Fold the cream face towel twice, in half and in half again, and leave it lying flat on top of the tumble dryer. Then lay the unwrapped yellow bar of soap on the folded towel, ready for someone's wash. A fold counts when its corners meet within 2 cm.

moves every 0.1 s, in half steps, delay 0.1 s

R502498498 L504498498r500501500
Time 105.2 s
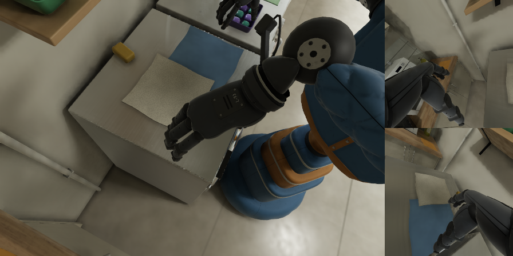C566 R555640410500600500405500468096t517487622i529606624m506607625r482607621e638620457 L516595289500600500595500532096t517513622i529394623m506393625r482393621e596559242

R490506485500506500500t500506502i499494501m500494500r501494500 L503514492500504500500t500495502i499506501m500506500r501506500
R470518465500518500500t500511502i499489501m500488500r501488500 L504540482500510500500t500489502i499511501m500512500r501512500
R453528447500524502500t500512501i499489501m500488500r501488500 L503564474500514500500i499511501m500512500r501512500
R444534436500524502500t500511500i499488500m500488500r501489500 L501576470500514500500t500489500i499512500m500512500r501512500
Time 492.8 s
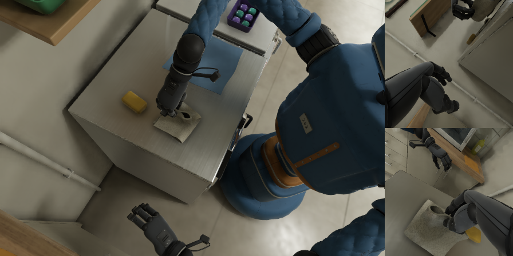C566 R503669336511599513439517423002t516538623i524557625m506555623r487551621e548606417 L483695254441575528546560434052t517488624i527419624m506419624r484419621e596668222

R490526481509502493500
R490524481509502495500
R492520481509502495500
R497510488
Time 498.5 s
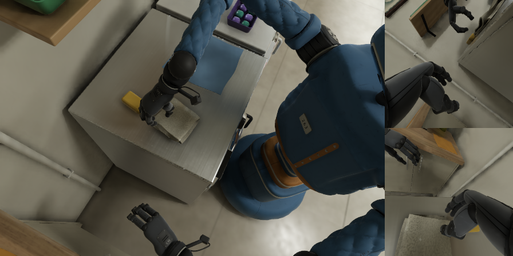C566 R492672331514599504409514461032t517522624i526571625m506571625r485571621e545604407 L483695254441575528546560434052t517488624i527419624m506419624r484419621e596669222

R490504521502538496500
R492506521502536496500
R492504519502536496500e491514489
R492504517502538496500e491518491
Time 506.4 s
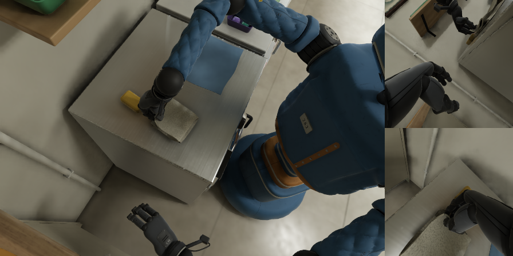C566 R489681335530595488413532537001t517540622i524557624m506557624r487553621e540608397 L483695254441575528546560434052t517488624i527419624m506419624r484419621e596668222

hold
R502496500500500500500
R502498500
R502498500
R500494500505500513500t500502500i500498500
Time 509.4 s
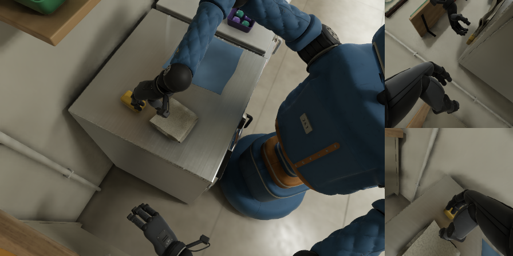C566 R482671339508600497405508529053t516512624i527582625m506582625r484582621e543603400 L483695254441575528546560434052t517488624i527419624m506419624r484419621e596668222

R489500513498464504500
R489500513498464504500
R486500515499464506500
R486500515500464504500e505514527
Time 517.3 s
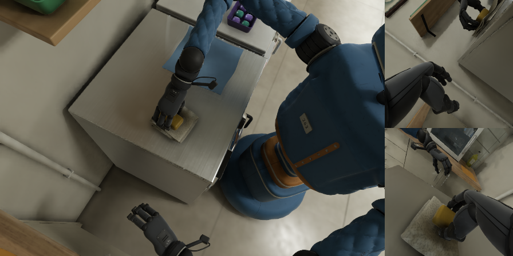C566 R501680334497600496443495418049t517514624i526579625m506579625r485579621e549618425 L483695254441575528546560434052t517488624i527419624m506419624r484419621e596668222

Rt500498500i500503500m500503500r500503500
Rt500493500i501505500m500505500r499506500
Rt500494500
Rt500496500
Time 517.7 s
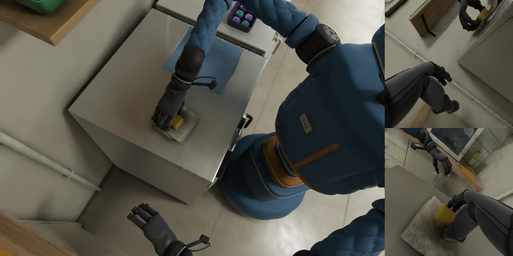C566 R501680334497600496443495418059t516509624i527584625m506584625r484584621e549618425 L483695254441575528546560434052t517488624i527419624m506419624r484419621e596668222

Rt500499500r500501500
R502494500t501498500i500503500m500503500r500502500
R502486500
R502474498t500497500i500504500m500504500r500504500
R504462498
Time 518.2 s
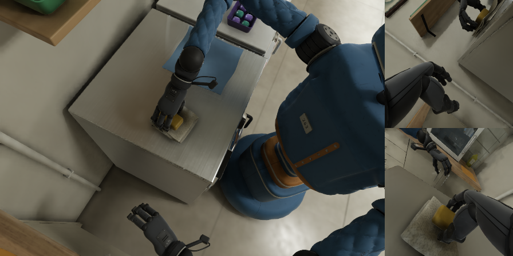C566 R501678334497600496443495418064t517506624i527587625m506587625r484587621e549618425 L483695254441575528546560434052t517488624i527419624m506419624r484419621e596668222

R504446498t500498500e502478496
R506430499e506470497 Le494494501
R517420496e506472497
R534422487e506474497
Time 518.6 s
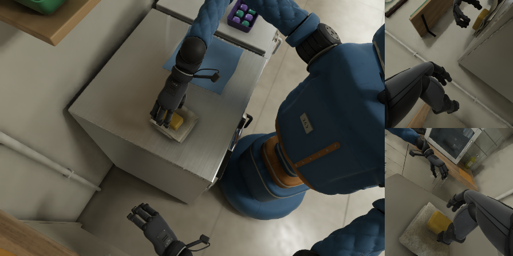C566 R502666334497600496443495418068t517504624i527589625m506589625r484589621e551612426 L483695255441576528546560434052t517488624i527419624m506419624r484419621e596668221

R550430479e509466495
R567444473
R567460473
R557470478
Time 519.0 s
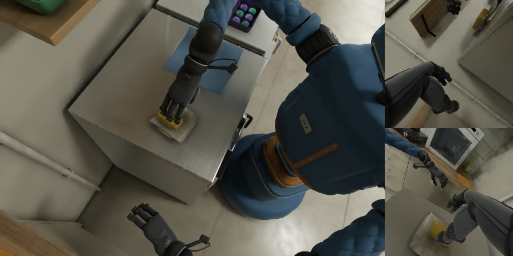C566 R513653329497600496443495418068t517504624i527589625m506589625r484589621e553605425 L483695254441575528545560434052t517488624i527419624m506419624r484419621e596668221

R540480484
R521490492
R506496499
hold
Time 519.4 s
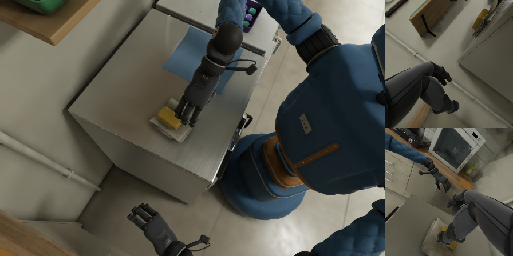C566 R520650326497600496443495418068t517504624i527589625m506589625r484589621e554604424 L483695254441575528546560434052t517488624i527419624m506419624r484419621e596668221

hold
hold
hold
hold
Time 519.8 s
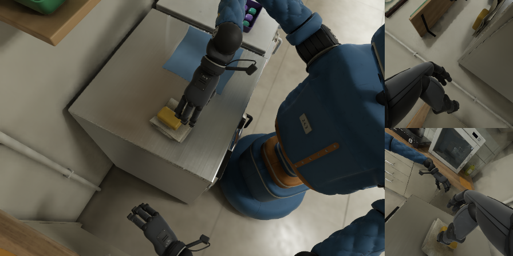C566 R520650326497600496443495418068t517504624i527589625m506589625r484589621e554604425 L483695254441575528546560434052t517488624i527419624m506419624r484419621e596668221

hold
hold
hold
hold
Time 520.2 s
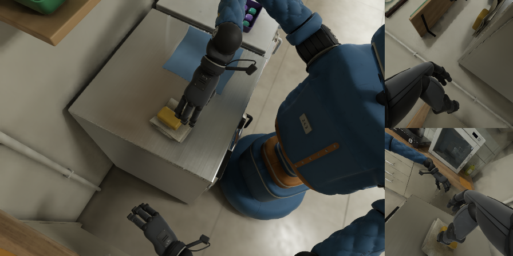C566 R520650326497600496443495418068t517504624i527589625m506589625r484589621e554604425 L483695254441575528546560434052t517488624i527419624m506419624r484419621e596668221

hold
hold
hold
hold
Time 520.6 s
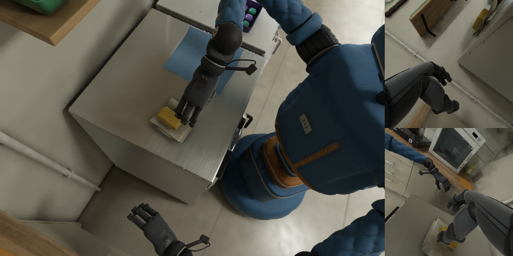C566 R520650326497600496443495418068t517504624i527589625m506589625r484589621e554604425 L483695254441575528546560434052t517488624i527419624m506419624r484419621e596668221

done
